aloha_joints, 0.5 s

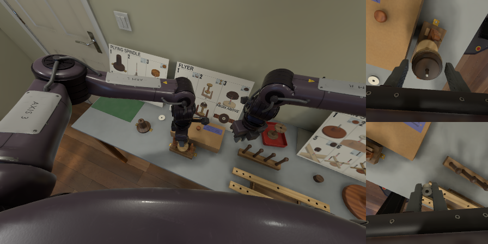R joints 99 54 -112 119 -74 -3 139, 398 -219 215, 0 0 -100, 25 -97 0, 17. L joints 86 16 -107 95 -72 -6 76, 421 19 156, 0 0 -100, -100 7 0, 66. Torso joints 857. Base. Head 3 57. Camera 126 2 754, 54 3 -84, 5 -100 0
[1.496, 0.271, -1.869, 1.663, -1.258, -0.103, 1.320, 0.60, 1.720, 0.941, -1.958, 2.075, -1.298, -0.052, 2.425, 0.15, 0.857, 0.000, 0.000, 0.000, 0.053, 1.001]

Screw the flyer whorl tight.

[1.479, 0.272, -1.851, 1.656, -1.274, -0.116, 2.472, 0.60, 1.718, 0.940, -1.959, 2.073, -1.296, -0.055, 2.424, 0.00, 0.858, 0.000, 0.000, 0.000, 0.053, 1.001]
